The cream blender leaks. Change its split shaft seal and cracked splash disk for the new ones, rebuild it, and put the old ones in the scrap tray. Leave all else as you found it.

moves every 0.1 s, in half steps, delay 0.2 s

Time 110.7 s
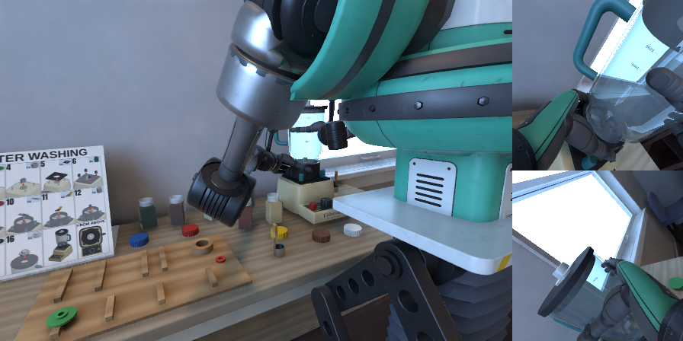C513 R540516464441506580580501559096t515475616i521619615m504619618r488617616l472611597e626501427 L537549465592537514516498401096t514509624i520394624m503397626r487398622l472395601e482532351

R498498499499498502500t500505502i500494503
R500498500499494502500t500507503i500494503m499495502r500498501
R503498499500490500500t501508503i499493503m499495502r500497501
R504500501500482500500t502508503i499493503l500499501
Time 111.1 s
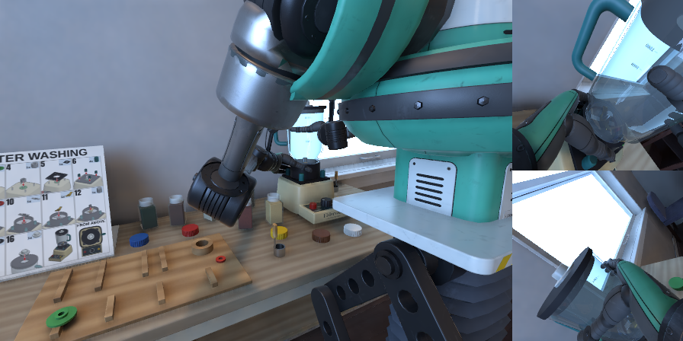C513 R540516464440506580580502560096t515478617i521617617m504617619r488616617l472610598e627500427 L537549466592537514516498401096t514509624i520394624m503397626r487398622l472395602e482532351

R503498502499474502500t501510504i499492504m500494502
R505498503499468502500t501511504i500491504
R505498503499466502500t500512504i500490504m500493502l500496503
R505498503500466500500t501513504i499490504r499497501
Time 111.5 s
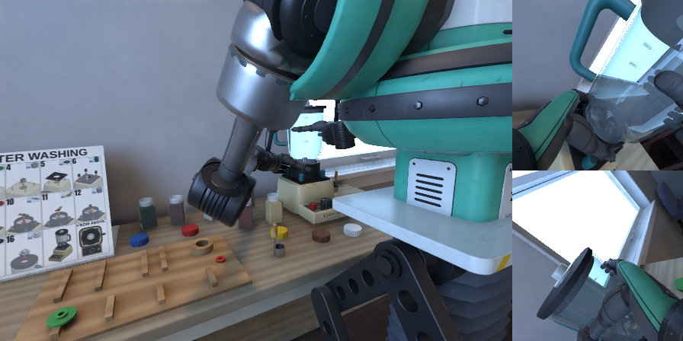C513 R540516464430506571571502570096t515479618i521616618m504616620r488615617l472610599e636497426 L537549466592536514516498401096t515509624i520394624m503397626r487398622l472395602e482532351

R505498503500464500500t501514505i499489504
R505498503499464502500t501515505m500493502l500498501 Lt502447500i501532505m501517500r501508501
R507496505499464502500t500517505i499488504r500498501
R504498505499464502500
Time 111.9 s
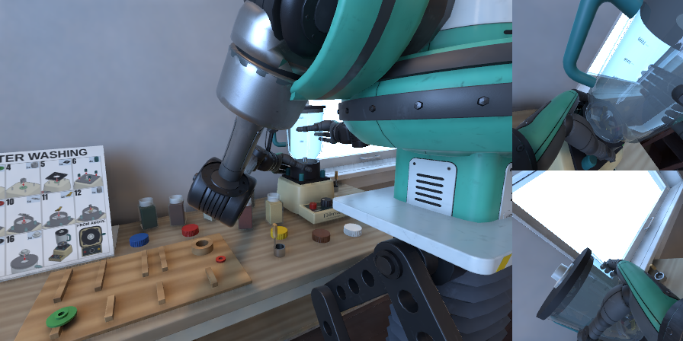C513 R541516465415506552552501585096t516478618i521615618m504615620r487614617l472607600e648491422 L537549466592536514516498401096t515510624i520394624m504397626r487399622l472395602e482532351

R504498505499464502500t500519506i499488505m500493502r500498501
R504498505499464502500t499520506r500497501
R504496505499464502500
R504496505499466502500t499522506i500487504
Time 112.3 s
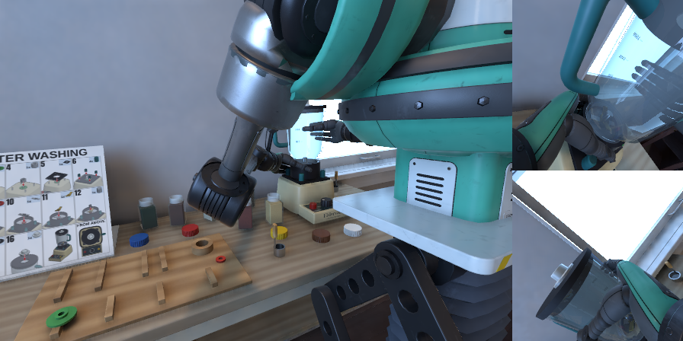C513 R541516466405506530530501595096t516478618i521615619m504614621r487613618l472607601e657486417 L537549466592536514516498401096t514510624i520394624m504397626r487398622l472395602e482532351

R502496504499466502500
R501496506499464502500
R501496506500464500500
R503496507500466500500t500521505m500493501l500498501e501498498 Lt502447500i500531505r500508501l500502502
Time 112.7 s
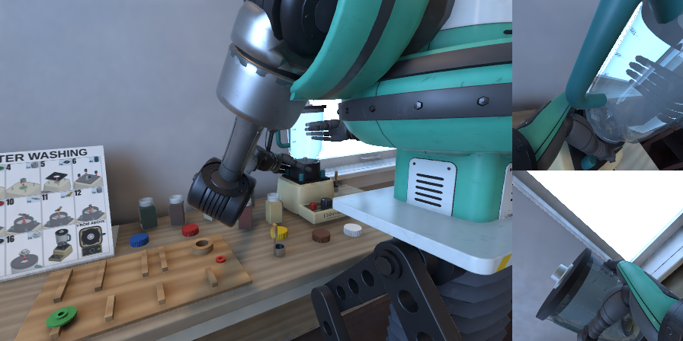C513 R542515466400505506506502600096t515478618i521614619m504614621r487613618l472607601e661485414 L537548465592536514516498401096t514510624i520394624m504397626r487398622l471395602e482532351

R502496508499468502500e495492507
R502496508499468502500e487482515
R499496509500468500500 Ll500505503
R500494507500466500500
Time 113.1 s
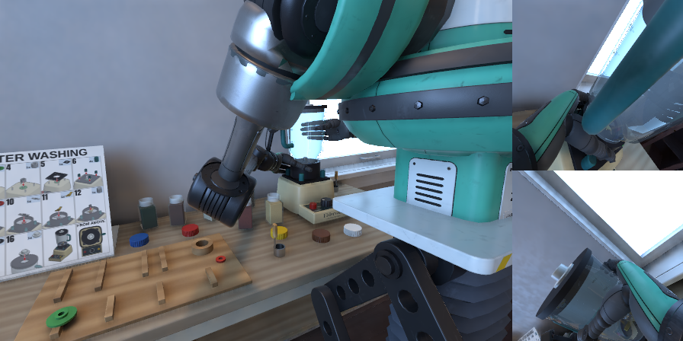C513 R542515467402505482482502598096t516479618i520614619m503614621r487613618l472606601e661483415 L537548466592536514516498401096t515510624i520394624m504397626r487398622l471395602e482532351

R498496506499464502500t497520505r501497501 Lt501448500l500505503
R498494506499464502500
R497494505500464500500
R497494505500464500500
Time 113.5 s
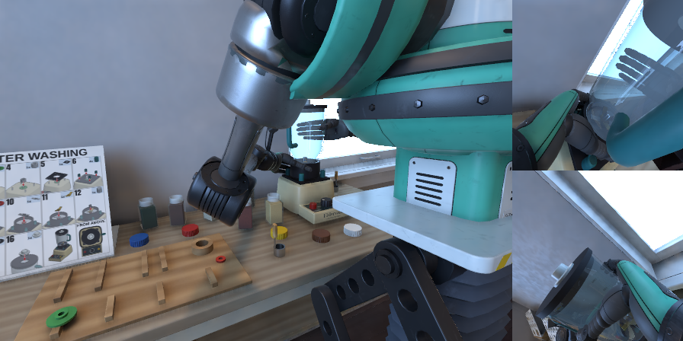C513 R542515468409505460460501592096t516479618i520614619m503614621r487613618l471605601e654477421 L537548466592537514516498401096t515510624i520394624m504397626r487399622l472397603e482532351

R497496505500464500500
R497496505500466500500
R497496505502466501500
R495496504502466501500
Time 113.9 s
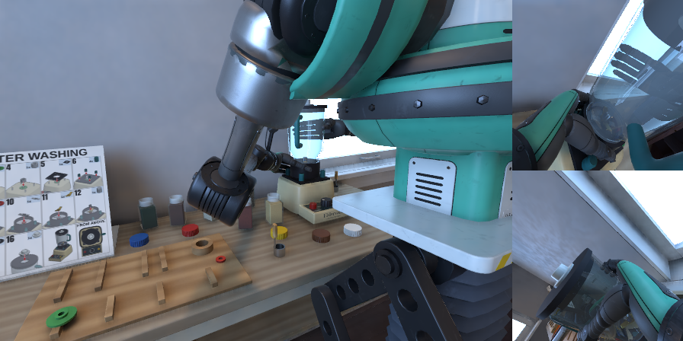C513 R542515469421505438438502579096t515479618i520614619m503614621r487613618l471605602e644475427 L537548466592537514516499401096t515510624i520394624m504397626r487399622l472398603e482532351

R495496504500466500500t497519505l501498501
R494496501500468500500
R494496501500472500500 Lt500448500m501518500r500509501l500504502
R497496501500480500500
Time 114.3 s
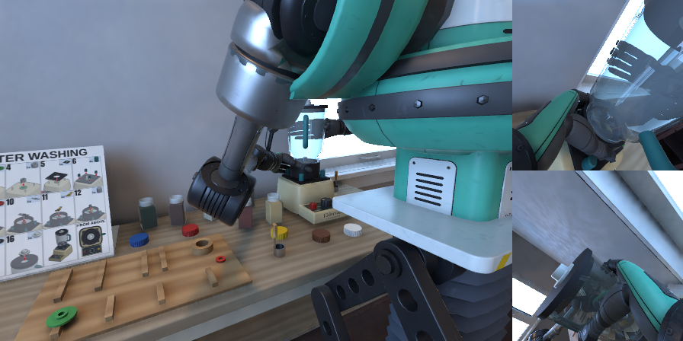C513 R541515470438505422422501562096t514479618i520614619m503614621r487613618l471605602e631477432 L537548466592537514516499401096t515510624i520395624m504397626r487398622l472398603e482532351

R500496500500488500500
Ll499501500
hold
Rt500519505m501494501r500497501 Ll499500500
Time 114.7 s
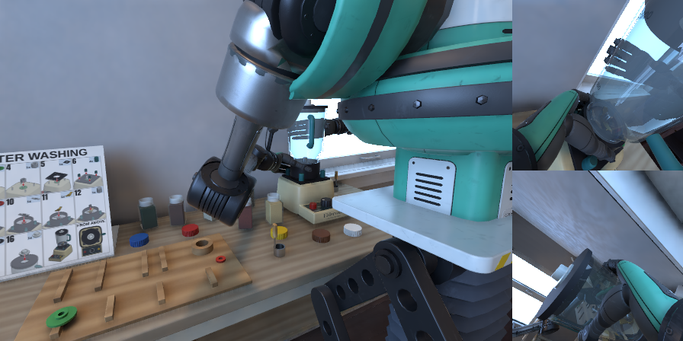C513 R541515470448505415415501552096t514479618i520614619m503614621r487613618l471605602e624479433 L537548466592537514516499401096t514510624i520395624m504397626r487399622l472398603e482532351

Ll500499500
hold
R498494499 Ll500503502
hold
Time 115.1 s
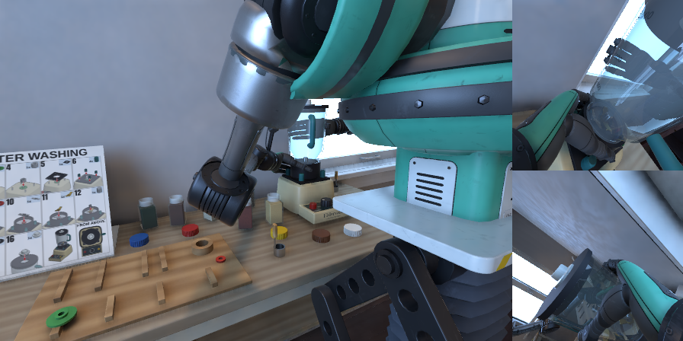C513 R541515470448505415415501552096t514479618i520614619m503614621r487613618l471605602e624479433 L537548466592537514516498401096t514510624i520395624m504397626r487399622l472395602e482532351

R501492498 Ll500505503
R501490498
R501488498
R501488498
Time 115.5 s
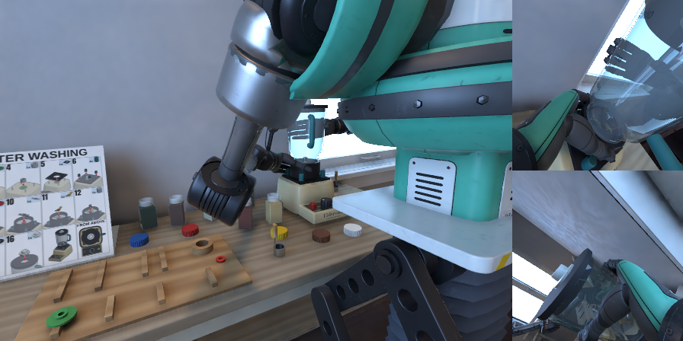C513 R541515470448505415415502552096t513479618i520614619m503614621r487613618l471605602e625478433 L537548466592537514516498401096t514510624i520395624m504397626r487399622l472397603e482532351

R501488498t501518505i502488505r500496501l501497501
R501498498 L501498498500500500500
hold
hold
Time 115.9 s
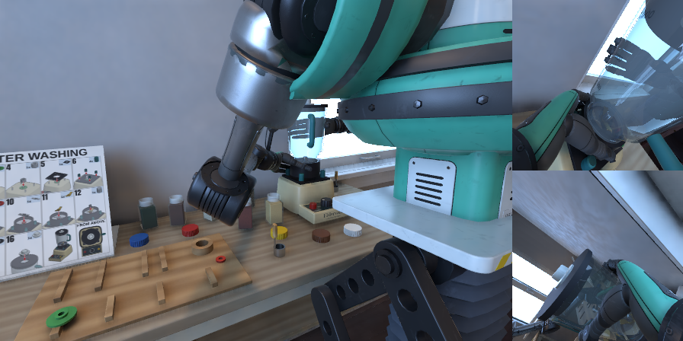C513 R541514470448505415415502552096t513479618i520614619m503614621r487612618l471605602e625478433 L537548466592537514516499401096t515510624i521395624m504397626r487399622l471398604e482532352

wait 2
Lt500449500r500510502l502502501
Lt499456502i500526505m500515501r500509502
Lt499482503i500511503m500506501r500503501l500501500
Rt501518505m500495501l500497502 Lt500501500i500501500m500499500r500499500l499500500
Li500499500m500499500l499499499
R502496497 Lt501500500i500498499m500498500r500498500l499498499
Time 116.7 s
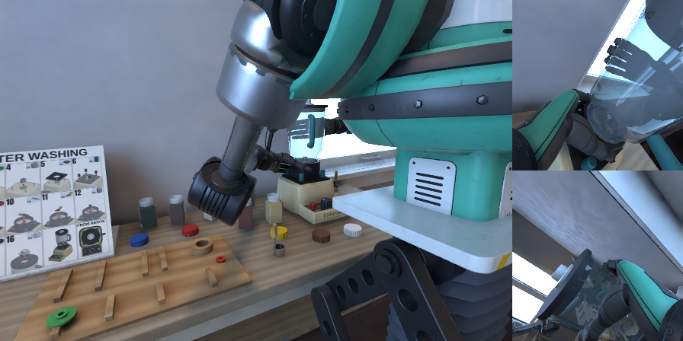C513 R541515470448505415415501552096t514479618i520614620m503614621r487612618l471604602e624478433 L537548466592537515516499401096t514511623i521394624m504397626r487398622l472399604e482532352

Lt500499500i500498498m500498499r500498500l499497499
Lt500502499i500496497m500496498r500495499l500495497
Lt501508496i500493496m500493497r500492496l500491493
Lt501506497i500495498l501494495
